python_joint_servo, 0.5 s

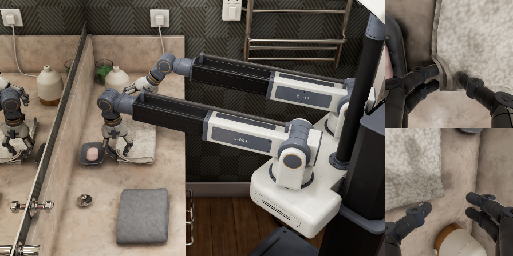R joints -31 94 265 9 -58 -18, 741 284 114, 43 41 -80, 54 59 60, 46, tips 0 -32 145, 12 31 147, -12 31 147. L joints 26 92 234 1 -95 21, 627 447 38, -5 -5 -100, -68 -73 7, 24, tips 0 21 145, 12 -20 146, -12 -20 146. Torso joints 615. Camera -540 1280 1308, 53 -56 -63, -72 -70 1
right.servo_j([-0.541, 1.639, 0.265, 0.159, -1.017, -0.317])
right.gripper.move(0.046)
right.move_thumb(0.000, -0.032, 0.145)
right.move_index(0.012, 0.031, 0.147)
right.move_middle(-0.012, 0.031, 0.147)
left.servo_j([0.456, 1.598, 0.234, 0.024, -1.660, 0.373])
left.gripper.move(0.024)
left.move_thumb(0.000, 0.021, 0.145)
left.move_index(0.012, -0.020, 0.146)
left.move_middle(-0.012, -0.020, 0.146)
torso.move(0.615)

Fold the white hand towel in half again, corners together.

left.servo_j([0.441, 1.599, 0.212, -0.001, -1.599, 0.386])
left.gripper.move(0.007)
left.move_thumb(0.000, 0.012, 0.145)
left.move_index(0.012, -0.012, 0.146)
left.move_middle(-0.012, -0.011, 0.146)
